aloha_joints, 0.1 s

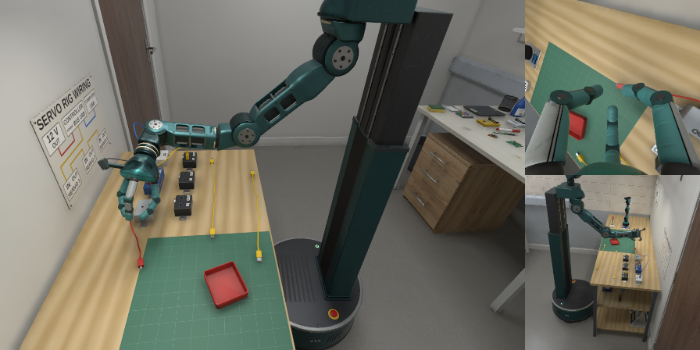R joints -10 42 56 73 -78 92, 625 280 157, 16 57 -80, 5 -82 -57, 34, tips 0 -25 152, 22 13 153, -22 13 152. Torso joints 654. Base. Camera 324 857 701, -6 -82 -57, -100 3 6
[-0.174, 0.738, 0.972, 1.281, -1.353, 1.613, 0.23, 0.000, -0.025, 0.152, 0.022, 0.013, 0.153, -0.022, 0.013, 0.152, 0.654, 0.000, 0.000, 0.000]

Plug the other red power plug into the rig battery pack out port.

[-0.194, 0.749, 0.897, 1.397, -1.245, 1.648, 0.23, 0.000, -0.026, 0.153, 0.022, 0.013, 0.153, -0.022, 0.012, 0.153, 0.654, 0.000, 0.000, 0.000]
